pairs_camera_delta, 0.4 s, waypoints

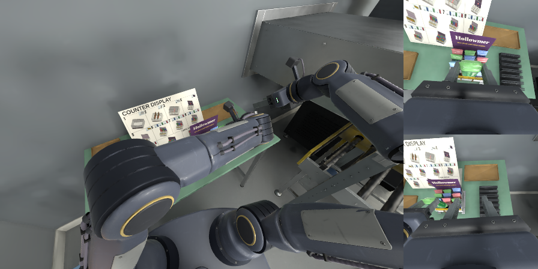R 239 -128 536, -40 3 92, 82 -44 37, 52. L 78 -15 572, -33 0 94, 85 -44 29, 49. Base. Camera 1535, 0 -66 -75

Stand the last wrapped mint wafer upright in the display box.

R: position x=+0 y=+0 z=+0 | L: position x=-6 y=+48 z=+70 rotation rx=-0.1 ry=-0.4 rz=+0.3 grip=-10 | base forward=+0 left=+0 turn_left=+0.0
